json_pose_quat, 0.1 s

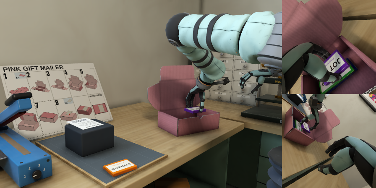R 525 -250 959, 37 22 -90, 58 70 42, 36, tips 13 15 105, 18 63 106, 4 63 105. L 587 0 883, 1 0 -100, -100 0 -1, 49, tips 13 -9 105, 17 -70 105, 3 -71 106. Base. Camera -162 688 1118, 86 -48 -17, -49 -87 1
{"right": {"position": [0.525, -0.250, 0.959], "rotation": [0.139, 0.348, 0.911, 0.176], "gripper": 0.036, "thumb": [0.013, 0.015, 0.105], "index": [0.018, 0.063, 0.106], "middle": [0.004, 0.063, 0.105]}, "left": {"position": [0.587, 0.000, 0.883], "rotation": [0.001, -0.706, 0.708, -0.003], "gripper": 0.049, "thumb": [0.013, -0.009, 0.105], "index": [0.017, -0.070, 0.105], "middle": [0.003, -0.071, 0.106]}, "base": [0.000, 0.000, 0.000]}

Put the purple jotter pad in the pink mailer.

{"right": {"position": [0.525, -0.250, 0.960], "index": [0.018, 0.064, 0.106]}, "left": {"position": [0.585, 0.000, 0.862], "gripper": 0.034, "thumb": [0.014, -0.030, 0.102], "index": [0.017, -0.056, 0.103], "middle": [0.004, -0.064, 0.105]}}
